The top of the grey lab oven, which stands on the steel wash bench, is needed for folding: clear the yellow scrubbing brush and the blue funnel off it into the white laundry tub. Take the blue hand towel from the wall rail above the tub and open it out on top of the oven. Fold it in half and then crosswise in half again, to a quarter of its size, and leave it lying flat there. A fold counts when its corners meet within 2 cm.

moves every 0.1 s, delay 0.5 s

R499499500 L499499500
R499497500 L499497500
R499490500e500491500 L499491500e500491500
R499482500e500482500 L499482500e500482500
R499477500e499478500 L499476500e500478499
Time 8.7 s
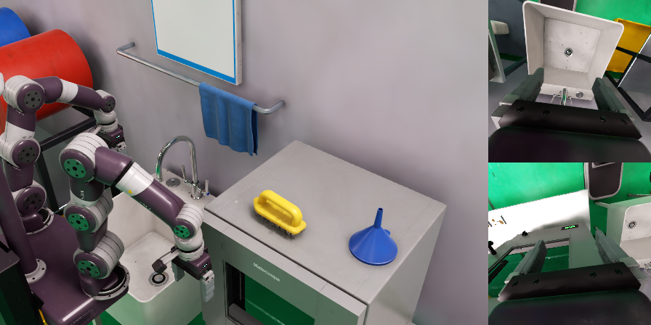C536 R465757463499600500424499565094e409662478 L385756605501600501424500565094e345666559

R499475500e498479501 L499475499e499479499
R499476500e498479500 L499476500e499479499
R499478499e499479500 L499478500e500479500
R499480500e501480500 L499480500e500480500
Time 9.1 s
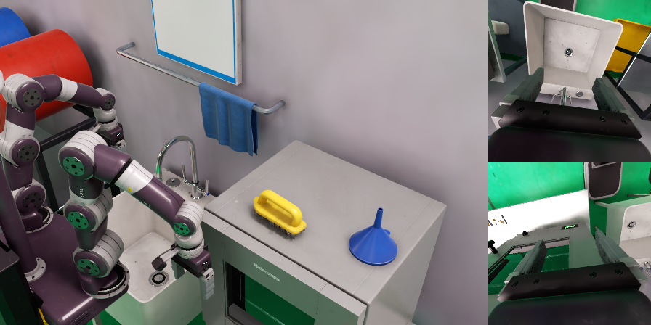C536 R465752463499600500424500565094e409659478 L385752605501600501424500565094e345662558

R499481500e501480500 L499482500e501480501
R499486500e504480499 L499486500e502481502
hold
hold
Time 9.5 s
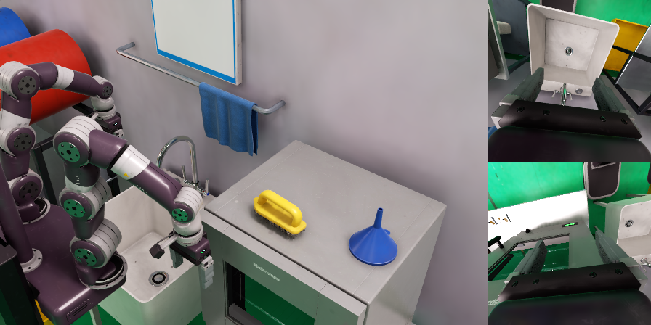C536 R465742463499600500424499565094e409649479 L385741605501600501424500565094e345652558

hold
hold
hold
R500493500500503497500
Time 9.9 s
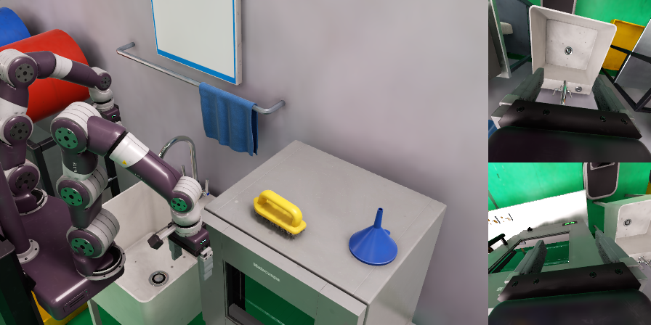C536 R465736463499600500424499565094e410642478 L385736605501600501424500565094e345645559

R500487499500507495500
R500482499499510493500
R501478500499513490496
R501476500500514489500
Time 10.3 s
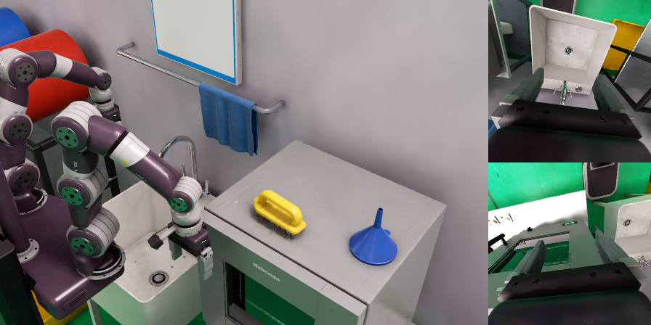C536 R465736463499600500424499565094e410642478 L385736605501600501424500565094e345646559

R501475499501514489500
R502475499502513490500
R502476500503513489496
R503476500504513489500
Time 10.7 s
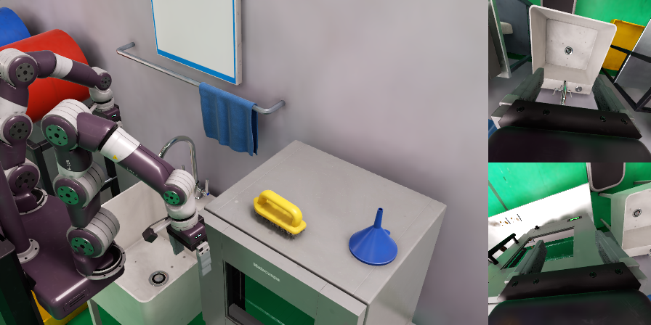C536 R466729463510599498435508575090e401642481 L385736605501600501424500565094e345646559

R503475500505513489500
R504475501506513490500
R507476504507513490500
R513476509507513490500
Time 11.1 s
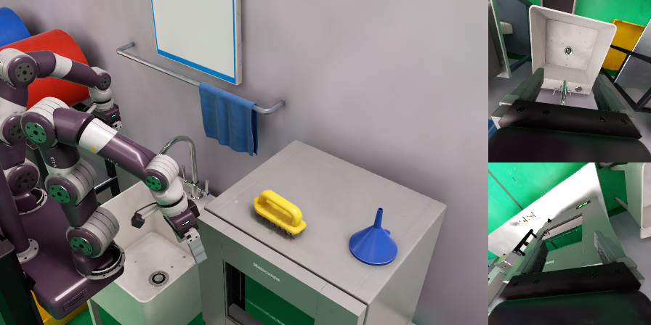C536 R467719463526596496454516587086e389643484 L385736605501600501424500565094e345646559

R518477513506513490497
R524478517506513491500
R529479520506514491500
R532480523506514492500
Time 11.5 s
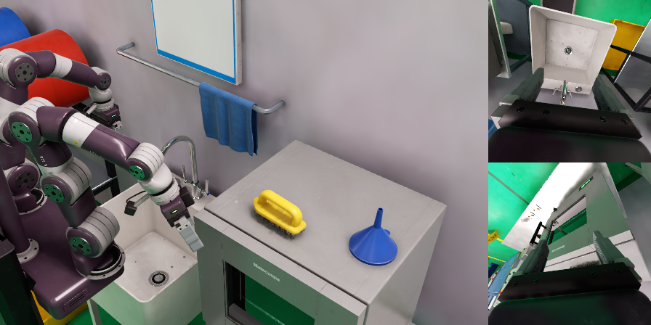C536 R469708464541591497476514596086e382645488 L385736605501600501424500565094e345646558

R533481524505515492500
R532483524505515492500
R531483523505515492500
R529484522504515493500
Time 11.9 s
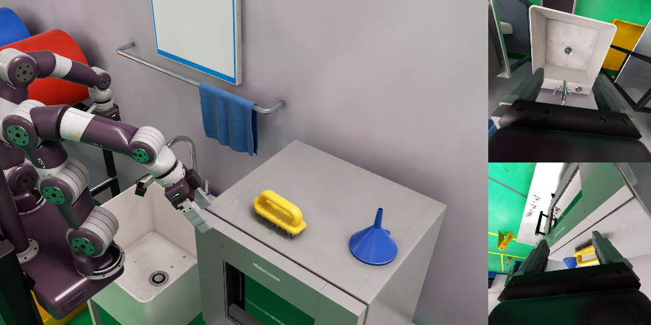C536 R480698470553585494499508600083e382645483 L385736605501600501424500565094e345646559

R528485520504515493500
R526491515503515494500
R524498510503515496500
R520505503503513498500
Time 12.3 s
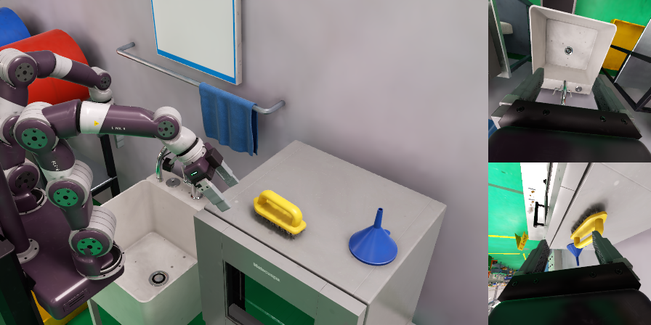C536 R494690480560579486523500597083e392642479 L385736605501600501424500565094e345645558

R516509498502512499500
R512510496502510500500
R507509495502507501500
R502505496
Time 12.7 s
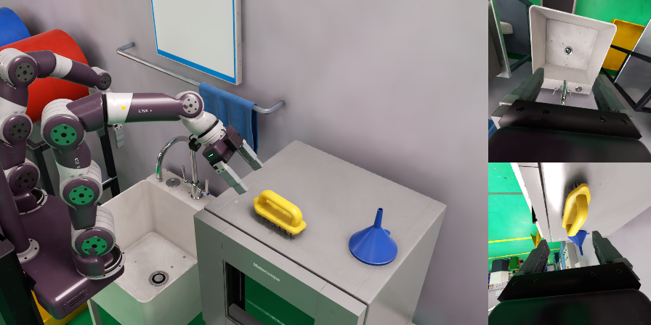C536 R506686487561575475545492589083e405642481 L385736605501600501424500565094e345645558

hold
hold
hold
hold
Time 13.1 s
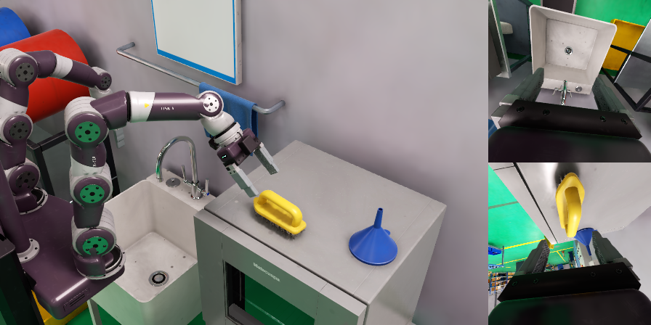C536 R512691486556577469559490580083e414642484 L385736605501600501424500565094e345645558

hold
hold
hold
R498498499
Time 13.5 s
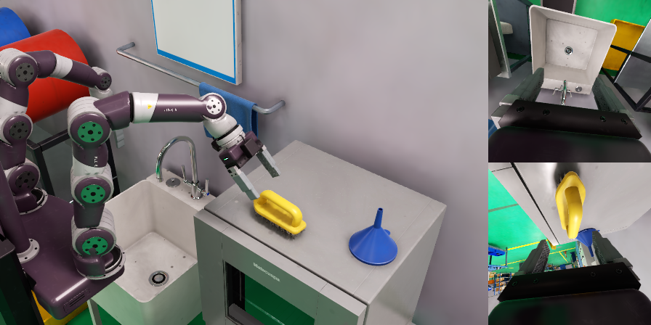C536 R512691486556577469559490580083e414643484 L385736605501600501424500565094e345646559

hold
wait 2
R505508500500502500500
R512518500499503501500
R515521499499502501500
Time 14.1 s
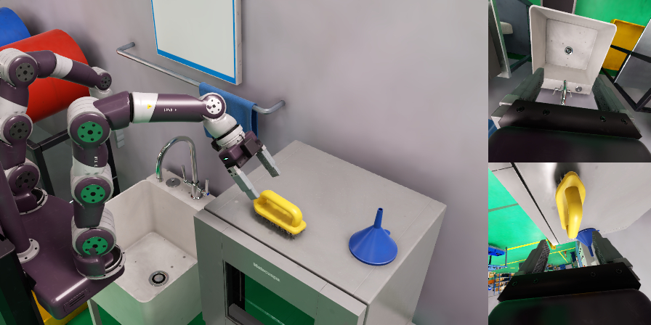C536 R512691485556577469559490580083e414642484 L385736605501600501424500565094e345646559

R515521497499502500500
R513519494
R510517492
R509514492
R507512493
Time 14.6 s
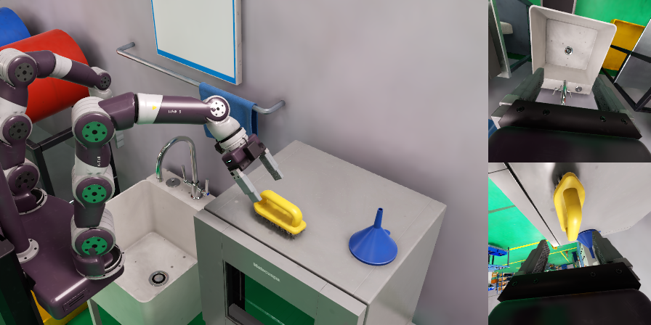C536 R516696486555577467561491579083e420644486 L385736605501600501424500565094e345645558

R504507496500500500500
hold
R498499499
R497499499500500500460
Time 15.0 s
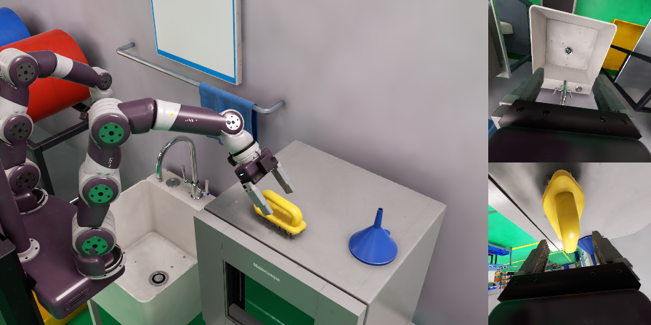C536 R522705483554577465562492578083e426645486 L385736605501600501424500565094e345645558

R498499499500500500460
R498498500500500500460
R498498500500500500460
R499499499500500500463
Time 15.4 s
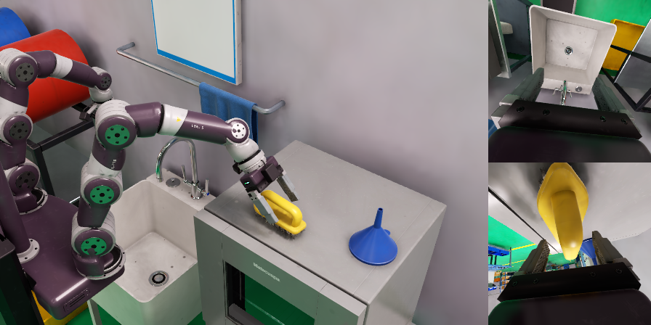C536 R524707482554577465562492578083e428646486 L385736605501600501424500565094e345646559

hold
hold
hold
R498498500
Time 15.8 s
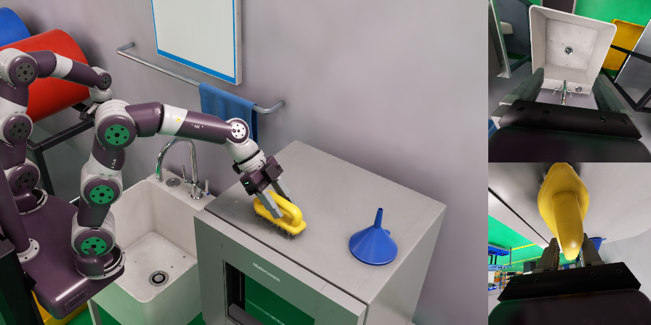C536 R524707482554577465562492578030e428646487 L385736605501600501424500565094e345646559

R495491502500496499500
R492482504499493498500
R489474506498490498500
R488470507498488499500
R490475506499490499500
R494483504499493499500
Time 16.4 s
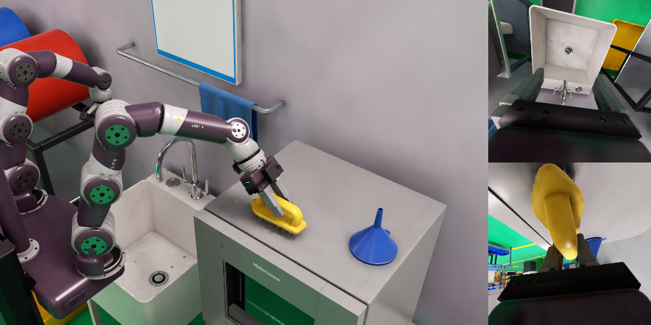C536 R524707482554577465562492578030e426646486 L385736605501600501424500565094e345646558

R497491502
hold
hold
R499498499
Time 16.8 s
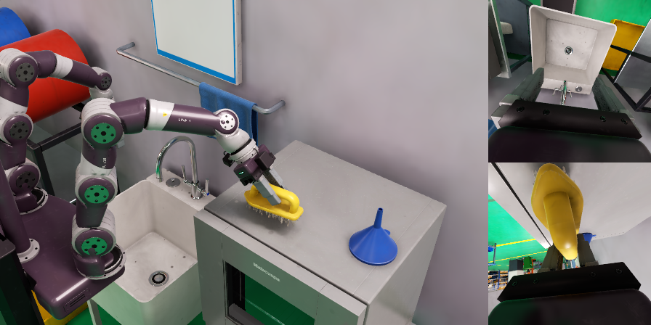C536 R520696485561575473548493587030e418643484 L385736605501600501424500565094e345645558

R497498501500499500500
R494498511500496500500
R491498522500491500500
R487499534501486500500
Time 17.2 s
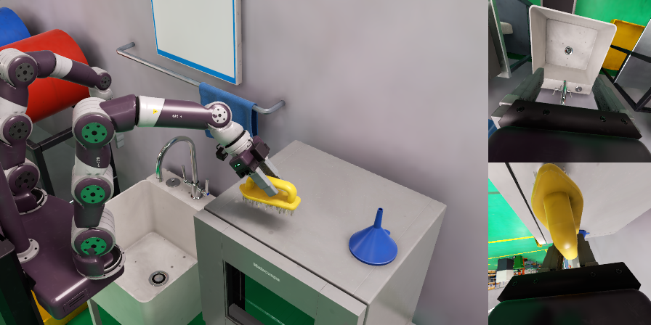C536 R519694486562574475544493589030e417643484 L385736605501600501424500565094e345646559

R484499543501483500500
R483498546501482501500
R482499547501481501500
R483499548501481501500
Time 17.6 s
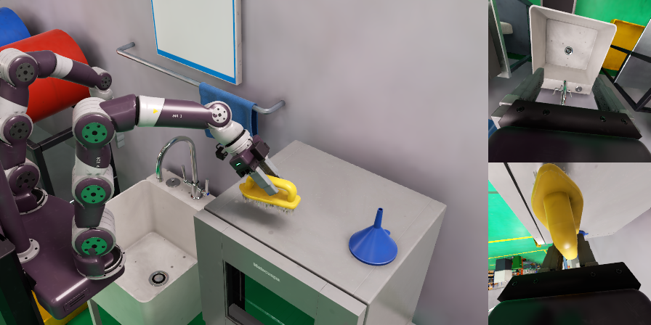C536 R518693489563574477540494591030e415643484 L385736605501600501424500565094e345646559

R483499547501481501500
R482499547501480501500
R482499547501480500500
R482499548501480500500
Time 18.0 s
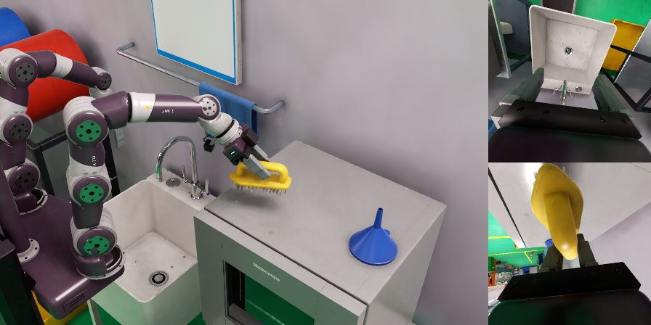C536 R512693508566575494516493598030e411642484 L385736605501600501424500565094e345646558

R481499548500481501500
R479501549500481501500
R477504550501480501500
R475509549501480501500
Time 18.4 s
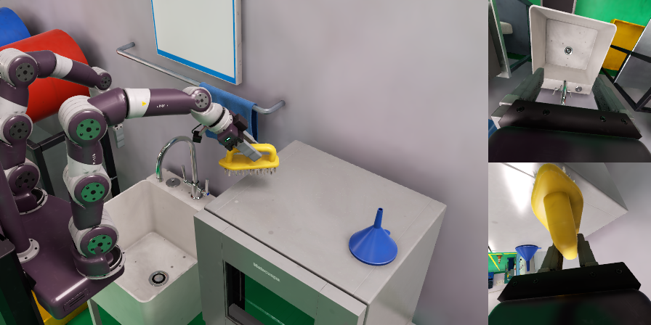C536 R506693529565575513488493599030e410642485 L385736605500600501424500565094e345646558

R473513547501481501500
R471518544501483500500
R470523541501484500500
R469528536500485501500
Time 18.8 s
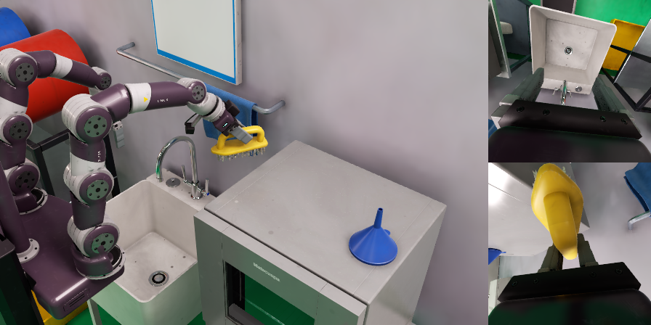C536 R498694551557576530461493592030e413643489 L385736605501600501424500565094e345645558

R468532532500486501500
R469536528500488500500
R469539523501490500500
R469541519501491501500
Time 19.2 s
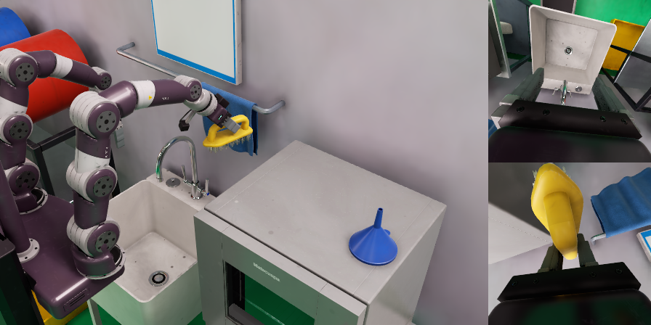C536 R487701571547576545438493578030e415644496 L385736605501600501424500565094e345645558

R469542517500491501500
R470543514500492500500
R471545512500493500500
R471546510500493501500
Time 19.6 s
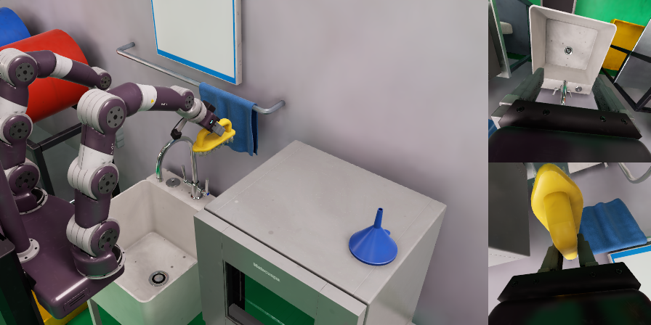C536 R475716586538576552424493565030e417647503 L385736605501600501424500565094e345645558

R471547508500494501500
R472547505500494500500
R473548503500495500500
R475549500500495500500
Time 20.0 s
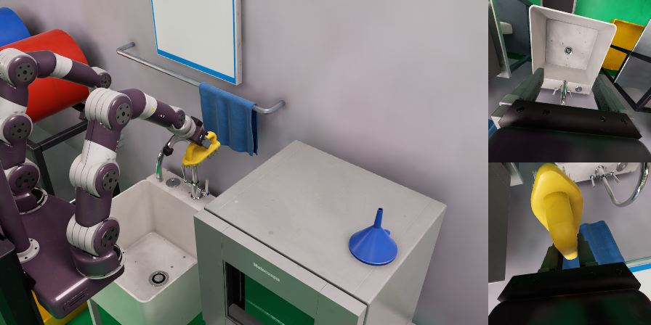C536 R462735593531576557417492555030e419651512 L385736605501600501424500565094e345645558

R477550497500495500500
R479550494500496500500
R481551492500496500500
R482551492500496500500
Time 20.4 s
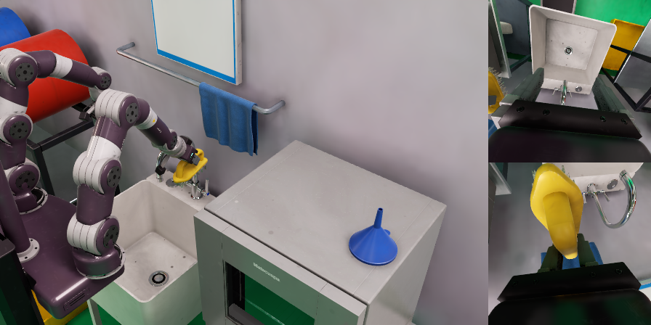C536 R451756597525577559412492547030e420659524 L385736605501600501424500565094e345645558

R482551491500497501500
R482550495500496501500
R482550499500496500500
R482550506500495500500
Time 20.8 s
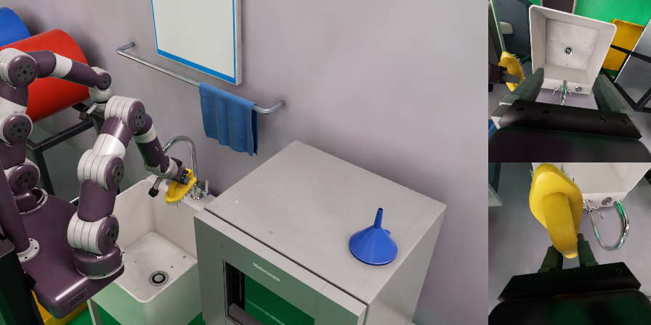C536 R442778597521577561409492541030e421673537 L385736605501600501424500565094e345645558

R482547513501495500500
R483544519500495500500
R484541525500495500500
R484538531500495500500
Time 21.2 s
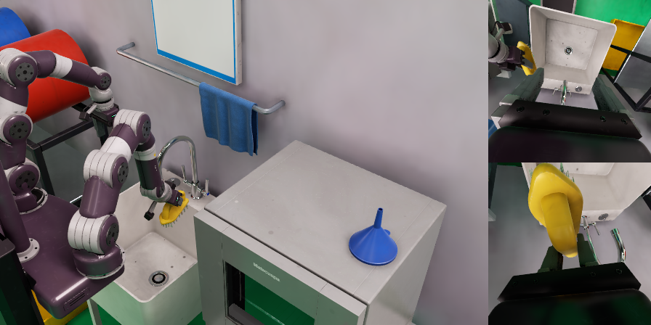C536 R434801596517577562407492536030e420692548 L385736605501600501424500565094e345645558

R485534535500496500500
R486528537500496501500
R488523537501496501500
R492517529
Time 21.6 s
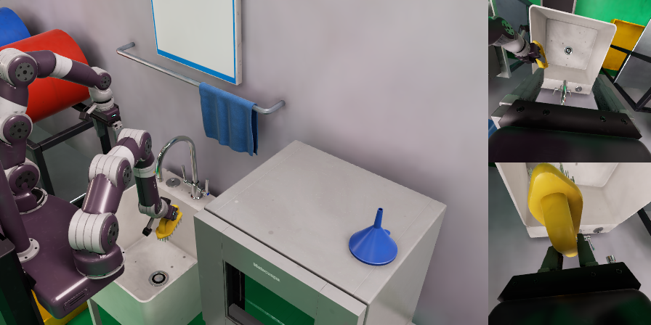C536 R427822603513577563405492529030e416712555 L385736605501600501424500565094e345645558

R495511519501499500500
R497504509500499500500
hold
hold
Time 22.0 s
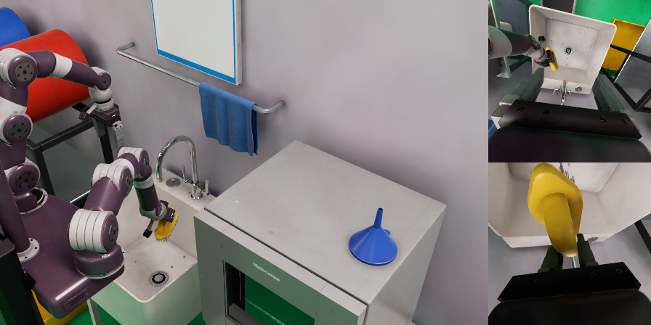C536 R421837620509577563403492523030e412730557 L385736605501600501424500565094e345645558

hold
hold
hold
R501499498
